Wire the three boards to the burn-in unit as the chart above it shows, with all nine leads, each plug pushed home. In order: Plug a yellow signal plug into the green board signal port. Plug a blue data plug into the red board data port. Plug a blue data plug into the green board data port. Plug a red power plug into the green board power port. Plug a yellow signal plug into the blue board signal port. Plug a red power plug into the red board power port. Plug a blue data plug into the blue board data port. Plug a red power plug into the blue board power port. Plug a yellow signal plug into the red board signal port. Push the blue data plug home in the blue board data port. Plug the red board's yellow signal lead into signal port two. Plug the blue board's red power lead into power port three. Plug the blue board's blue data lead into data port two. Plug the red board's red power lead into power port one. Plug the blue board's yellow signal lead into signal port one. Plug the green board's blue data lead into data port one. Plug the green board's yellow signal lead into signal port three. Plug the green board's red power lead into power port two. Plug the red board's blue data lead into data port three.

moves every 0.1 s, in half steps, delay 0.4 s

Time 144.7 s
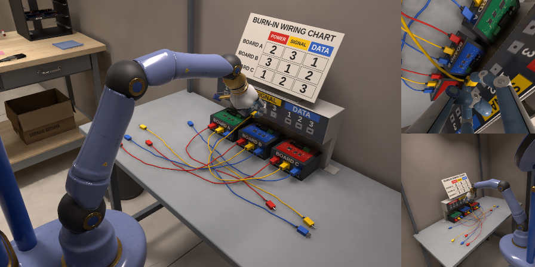C532 R547632501541583538559444558023t500528600i515504643m486504643e459572426

hold
hold
hold
R505498504498500504500
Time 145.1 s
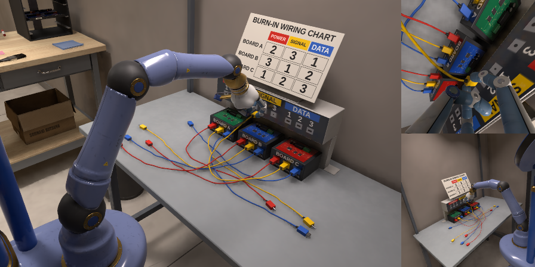C532 R547632501542583538559444558023t500528601i515504643m486504643e459572426

R509498508498500506500
R514498513
R514498513498498504500
R512498512
R511500509
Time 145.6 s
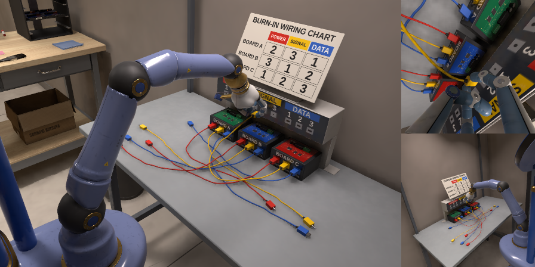C532 R548632502540584537560446559023t500528600i515504643m486504643e461573427

R509500508
R510500511
R514500513
R517502516
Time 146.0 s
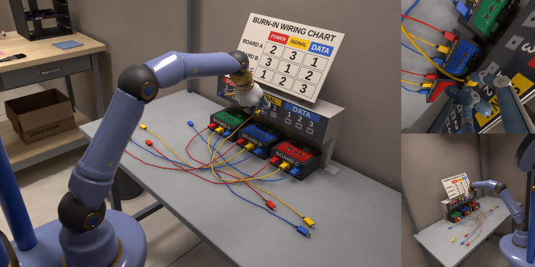C532 R551632504538585537560447560023t500528601i515504643m486504643e464575429

R519502517
R520502519
R518504519
R517504516
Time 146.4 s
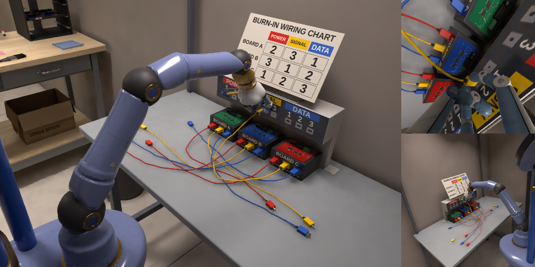C532 R553632506538585537560447560022t500528600i515503643m486503643e466578431

hold
R509504508
hold
hold
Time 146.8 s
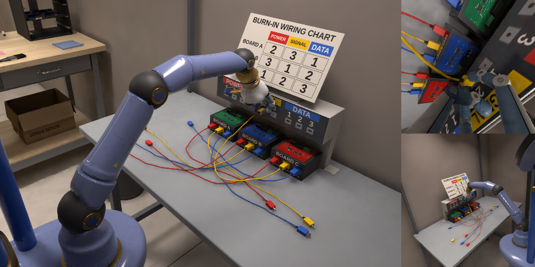C532 R556632509538585537560447560022t500528600i515499641m487498640e470581434

R502504501
R495504496
R492504492
R492502492
hold
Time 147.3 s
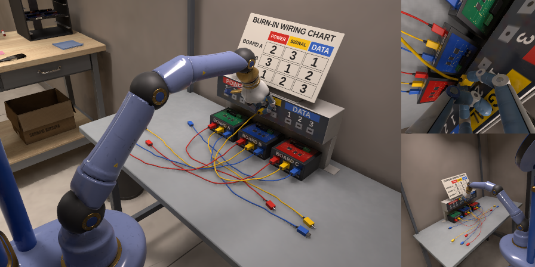C532 R556632509538585537560447560022t500528600i515498641m487497640e470581434

R498500499
R498500499
hold
hold
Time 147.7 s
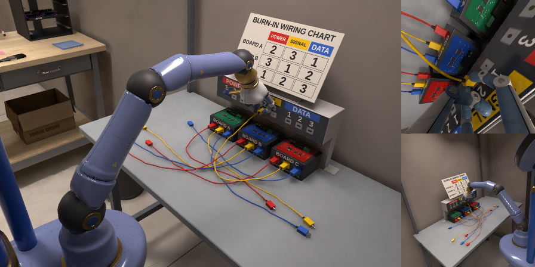C532 R555632508538585537560447559022t500528600i515504643m487503642e468579433

Rt500499499i505503499m495503499
Ri507504499m493504499
hold
Ri508504500m493504499
Ri503503502m496504502
Rt500501501i499502503m500503503
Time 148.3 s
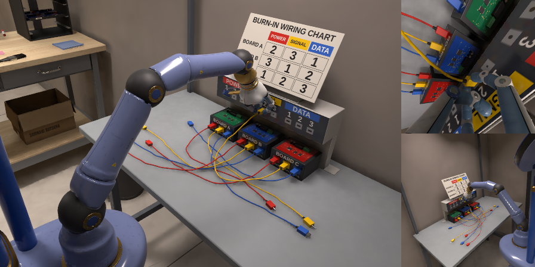C532 R554632508538585537560447560025t500528600i516506642m484505642e468579433

Ri496500502m504501502
Rt500501502i497500503m503500503
Rt500500502m501500502
hold
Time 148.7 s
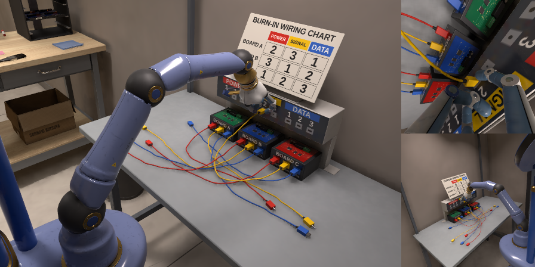C532 R554632508538585537560447560036t500527600i523511643m477510643e468579433

Rt500500501
hold
hold
R497492497
R491484492
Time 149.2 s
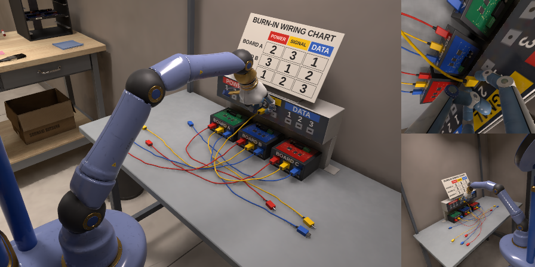C532 R554632508538585537560447559034t500528603i520511647m480511646e468579433

R477470477500498500500
R465458465500494500500
R448450454500484500500
R433454449497476501500
R416472462497472501500
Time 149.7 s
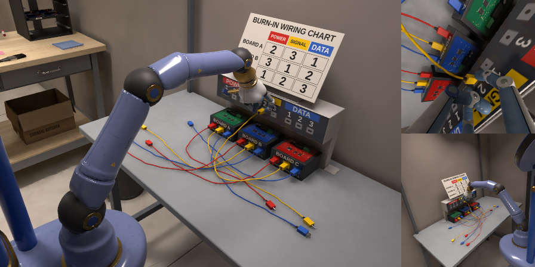C532 R552629505538585537560447560034t500528603i520511647m480511646e465576430

R403490482499472502500
R396506499499472502500
R395514505499472502500
R396516510499472502500
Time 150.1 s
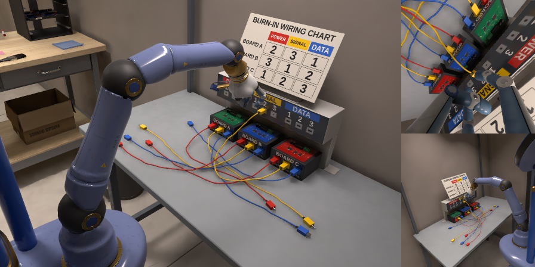C532 R538620496533584542550446568034t500528603i520511647m480511646e455568418

R395516511499472502500
R395516511499472502500
R398516510499472502500
R398516510499472502500
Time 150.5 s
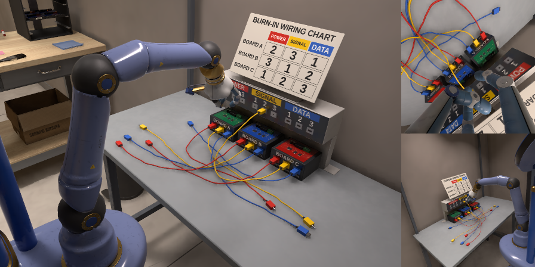C532 R518622497525584548537446576034t500528603i520511647m480511646e446564412

R397516512499472502500
R398516510499472502500
R398516510499472502500
R397516512499472502500
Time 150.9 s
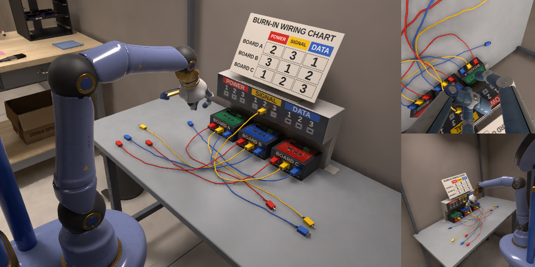C532 R493626499514584552519446582034t500528603i520511647m480511646e435561404

R397516512499474502500
R397516512499472502500
R398518510499472502500
R404530511499472502500
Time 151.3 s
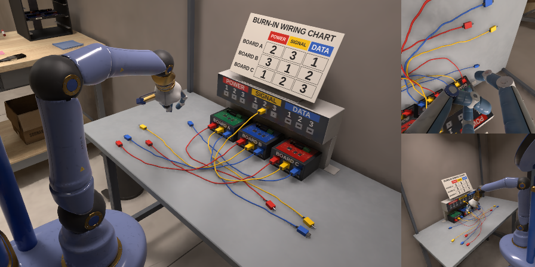C532 R473629501504584553504447584034t500528603i520511647m480511646e430561400

R408546511499472502500
R422562510500470500500
R432574510500472500500
R444578509499474502500
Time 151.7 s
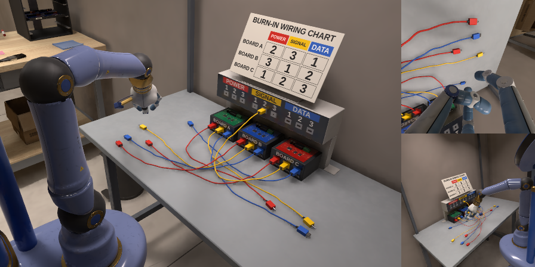C532 R451633504493585553487447584034t500528603i520511647m480511646e427561397

R454572506499478502500
R466556503502484501500
R475540502502488501500
R484526502500492500500
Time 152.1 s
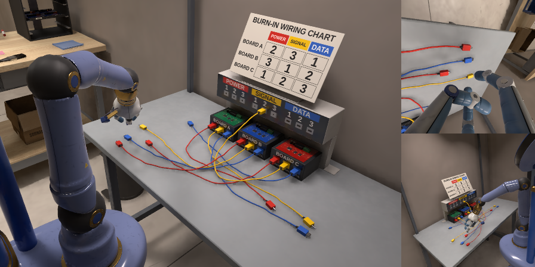C532 R433649506482585549469447579034t500528603i520511647m480511646e430561403

R490518502500494500500
R494508499
hold
R500500500
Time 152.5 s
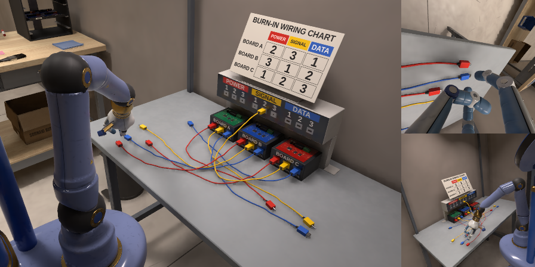C532 R427658507477585548462447576034t500528603i520511647m480511646e432562408

hold
hold
hold
R502506501500494500500
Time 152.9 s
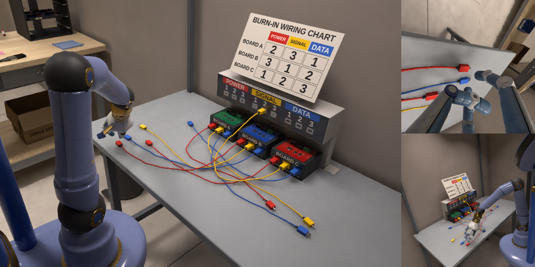C532 R426660507476585547460447575034t500528603i520511647m480511646e433562410

R502516501500488500500
R504530500500480500500
R505540498500476500500
R506540501500482500500
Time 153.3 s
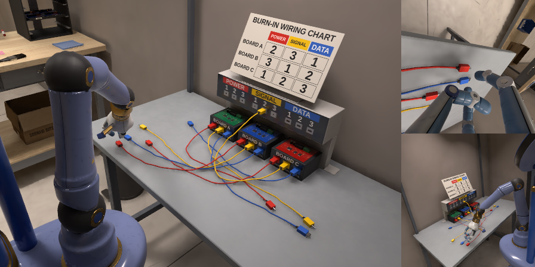C532 R426660507475585547459447574034t500528603i520511647m480511646e433562410

R504534500500490500500
R501524498
R500514500
R500506500
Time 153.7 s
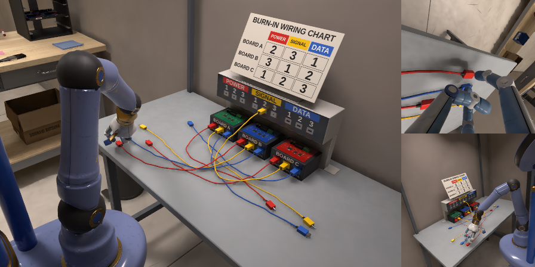C532 R427667507469585543449447568034t500528603i520511647m480511646e437563415

hold
hold
hold
Ri492496500m507496501
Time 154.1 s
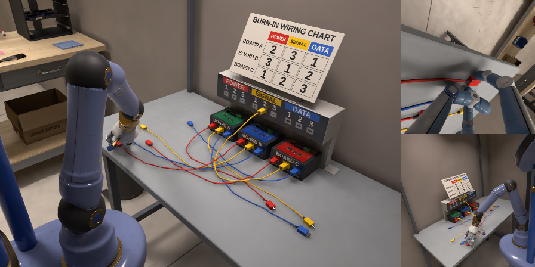C532 R427672507468585542448447567034t500528603i520511647m480511646e440565420

Ri485492493m514492493
Ri485492493m514492493
Ri486492492m515493492
Ri484495492m516497492
Ri484497492m517499492
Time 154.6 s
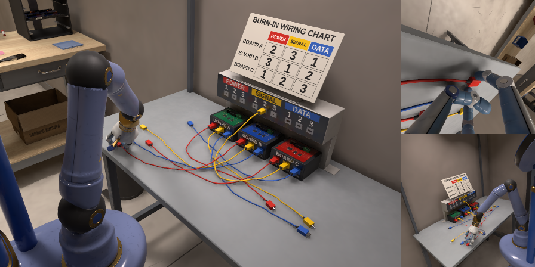C532 R427672507468585542448447567029t500528603i517509647m483509647e440565420

R500500500
Rt500500499
hold
hold
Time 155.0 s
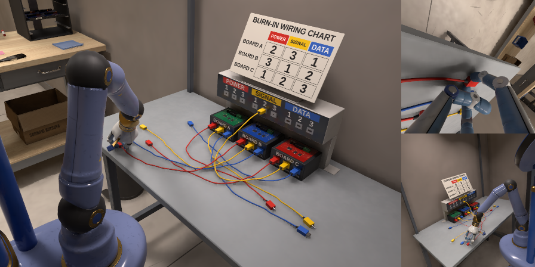C532 R427671507468585543448447567023t500528603i514505645m486504644e440565419

R501492498
R502478496
R506450492500506500500
R507424488500514500500
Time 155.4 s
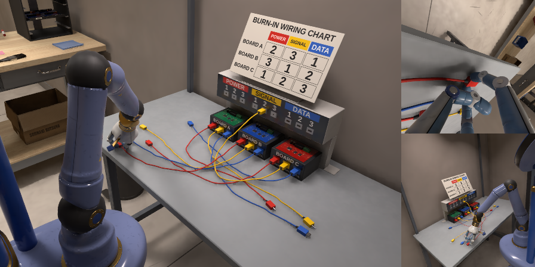C532 R427671507468585542448447567023t500528602i514505645m486504644e440565419

R509404484500524500500
R510396482500530500500
R518392484500534500500
R532398486502536501500
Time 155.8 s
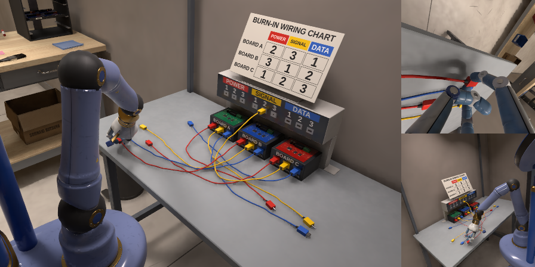C532 R428664505469585543450447568023t500528602i514505645m486504644e437563415

R555418493501536503500
R577436498499538502500
R594460504500536500500
R603478507501534498500
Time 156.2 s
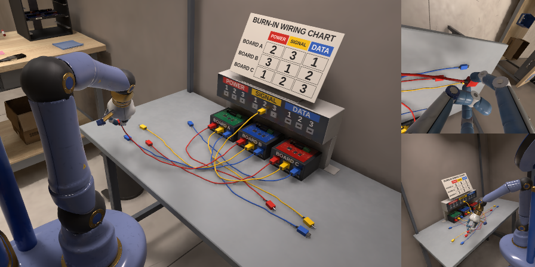C532 R431642502480584550466446577023t500528602i514505645m486504644e427561399

R611488511503534499500
R610492512503534499500
R608494512501534498500
R611492511501534498500
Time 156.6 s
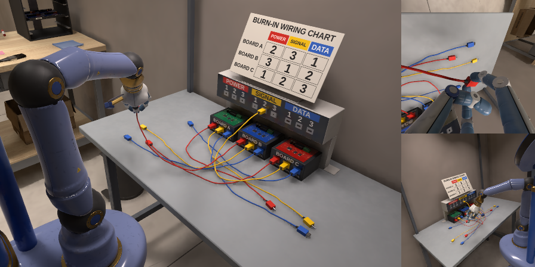C532 R452630502495584554491446583023t500528602i514505645m486504644e424561395

R611492511503534499500
R608494512503532499500
R607494514501532498500
R609492514501532498500
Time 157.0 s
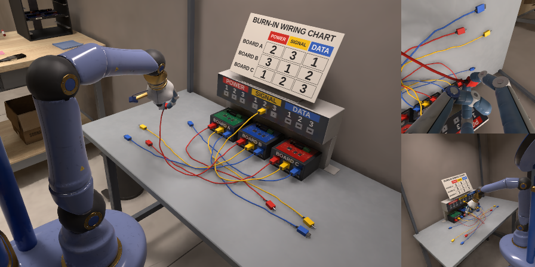C532 R476628505508584554512445583023t500528602i514505645m486504644e431561402

R609494514503534499500
R606498517503534499500
R593506527503530499500
R581514535501528498500
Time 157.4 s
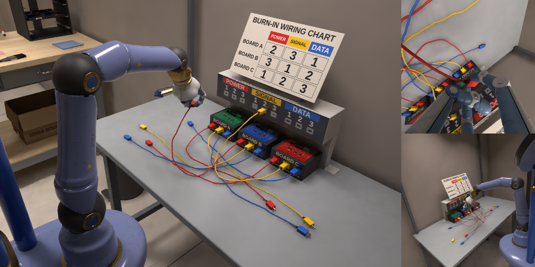C532 R499626507521583551531445578023t500528602i514505645m486504644e440563409

R566522539501526498500
R550524541503522499500
R535520535503516497500
R523516527502510496500
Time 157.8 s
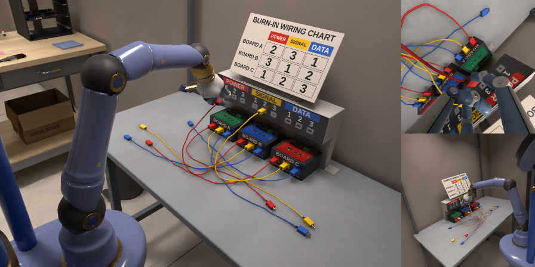C532 R518627511530583546546445569023t500528602i514505645m486504644e448566417

R516510518501508498500
R510508513
hold
R501500503
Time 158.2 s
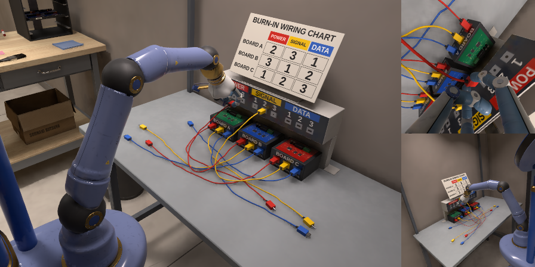C532 R529631519537583542555444562023t500528602i514505645m486504644e456571427

hold
R500500500
hold
hold
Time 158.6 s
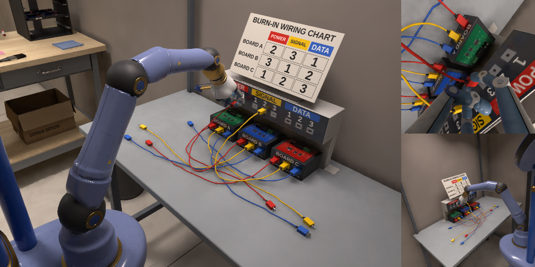C532 R530633521538583541557444560023t500528602i514505645m486504644e457573431

hold
R507498505500502504500
R514496508501504507500
R515496511501502507500
R513498510500500504500
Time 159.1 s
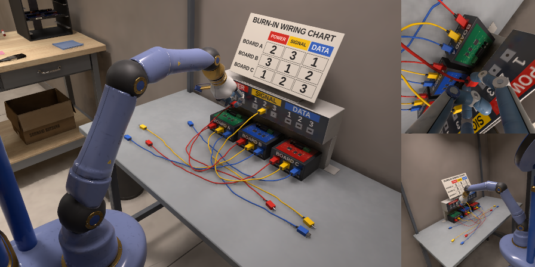C532 R530633521539583541557444560023t500528602i514505645m486504644e457573431

R513498510
R510500511
R512500512
R514500513
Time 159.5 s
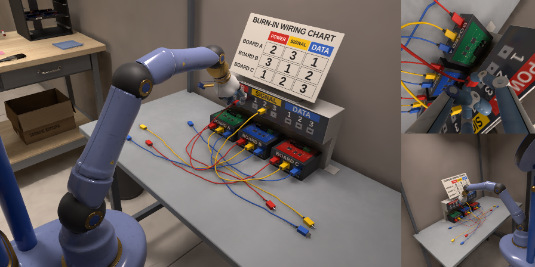C532 R533632523535584541560446559023t500528602i514505645m486504644e461576433

R517500516
R518502519
R520504519
R519506517
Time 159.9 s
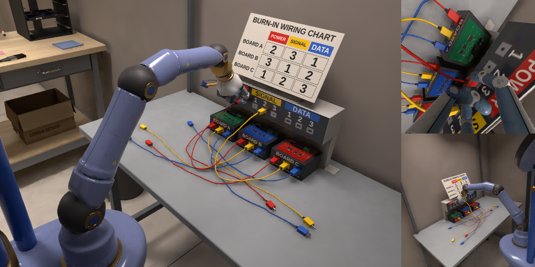C532 R536632525535584541560446559022t500528602i515502644m486502643e463578436

hold
hold
hold
hold
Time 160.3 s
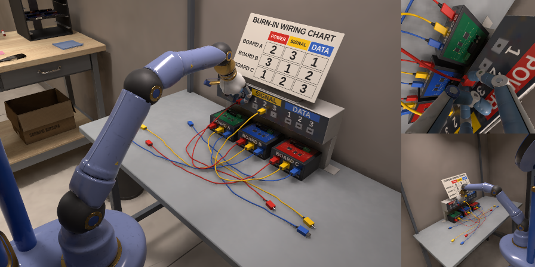C532 R538632528535584541560446559022t500528602i515498642m487498641e466582439

hold
R502502501
R495502496
R492502492
R492500492
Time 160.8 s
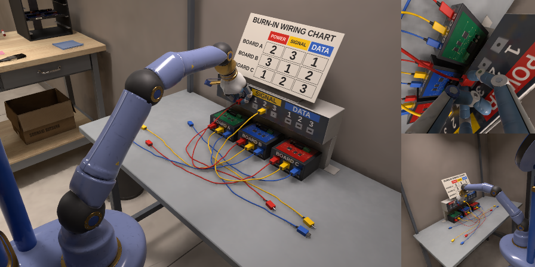C532 R538632528535584541560446559022t500528602i515498642m487498641e466582439

hold
hold
hold
hold
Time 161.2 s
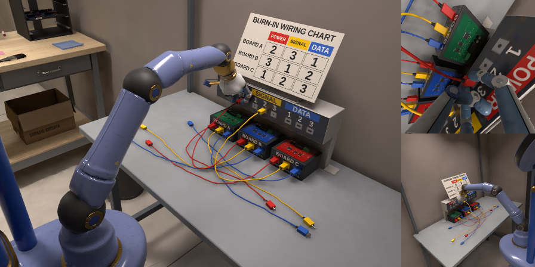C532 R537632527535584541560446559022t500528602i515502644m487502643e464580437

hold
R499498497
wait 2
Rt500499498i503503499m497503499
Ri507504499m493504499
Rt500500499
Ri508504499m493503498
Rt500500501i502503501m495504502
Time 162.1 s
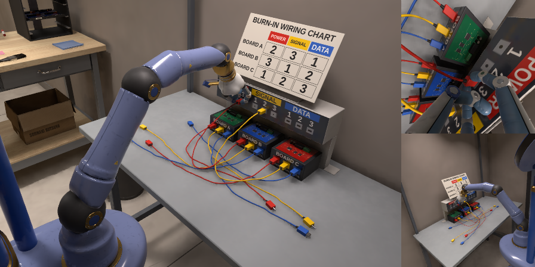C532 R537632526535584541560446559023t500528602i515504645m487504643e464579437

Rt500500502i499503503m499503504
Ri496502503m503501503
Rm502501502
hold
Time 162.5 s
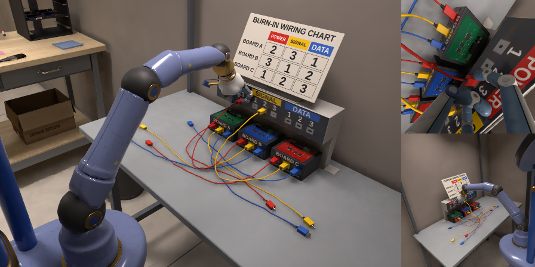C532 R537632526535584541560446559033t500528600i522508643m480508642e464579437

Rm500501501
hold
hold
hold
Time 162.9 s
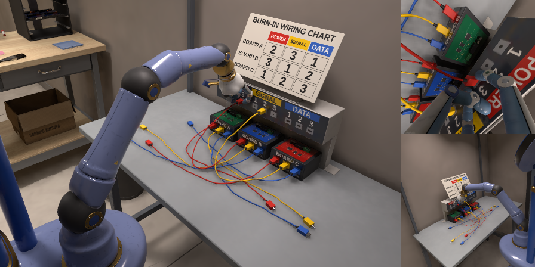C532 R537632526535584541560446559034t500528602i520511646m480511646e464579437

hold
hold
R500500500
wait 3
R497492497
R491484492
R478470480500498500500
R466458468500492500500
